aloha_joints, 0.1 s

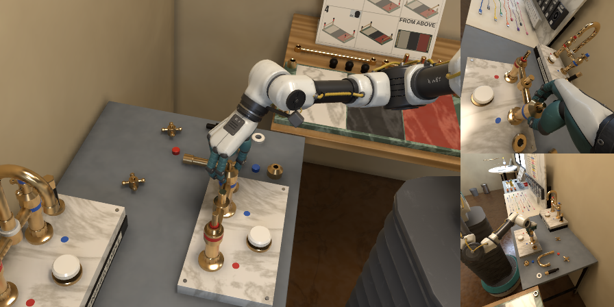R joints -6 49 118 59 -66 -16, 405 -330 158, 0 0 -100, 81 59 0, 33, tips 15 21 124, 24 69 125, 6 69 125, -10 43 56, -22 42 51. Torso joints 449. Base. Camera 531 430 938, -12 -72 -69, -99 8 8
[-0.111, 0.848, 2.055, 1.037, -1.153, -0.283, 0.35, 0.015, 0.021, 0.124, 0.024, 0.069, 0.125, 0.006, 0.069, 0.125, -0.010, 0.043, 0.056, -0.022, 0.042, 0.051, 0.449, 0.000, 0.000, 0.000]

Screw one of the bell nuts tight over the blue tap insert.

[-0.114, 0.847, 2.058, 1.034, -1.155, -0.280, 0.19, 0.019, 0.050, 0.115, 0.021, 0.051, 0.119, 0.006, 0.056, 0.120, -0.010, 0.042, 0.056, -0.021, 0.041, 0.051, 0.449, 0.000, 0.000, 0.000]
